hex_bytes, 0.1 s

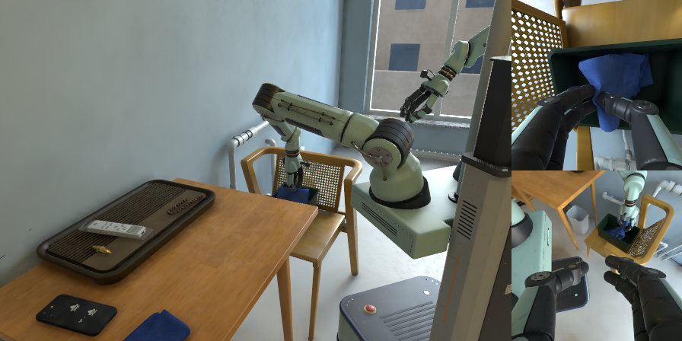R 572 410 1383, -62 78 -7, -7 3 100, 26, tips 0 -25 176, 15 23 178, -15 24 178. L 151 778 1545, 7 99 15, -45 17 -88, 0, tips 0 11 175, 15 -11 178, -15 -11 177. Camera 1384, -1 41 91, 100 4 0

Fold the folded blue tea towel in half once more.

800800800800800800D3B8008008008008008008008008008098486D37CB8077B4FFF800800800800800800800800800
